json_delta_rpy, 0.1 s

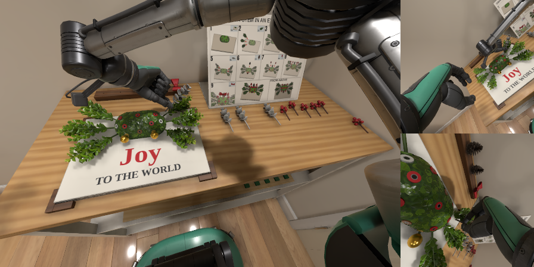R 541 -22 883, -19 -67 -72, 98 -6 -21, 0, tips 15 39 124, 16 53 126, 6 44 68, -10 41 60, -22 41 55. L 325 235 1122, 9 -1 -100, -98 18 -9, 30, tips 15 -25 125, 24 -70 125, 7 -70 125, -10 -41 66, -22 -39 60. Base. Head -14 36. Camera 204 -21 1157, 59 -20 -78, -23 -97 7

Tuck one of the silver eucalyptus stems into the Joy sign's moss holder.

{"right": {"position": {"x": 0.0, "y": 0.5, "z": -0.9}}}
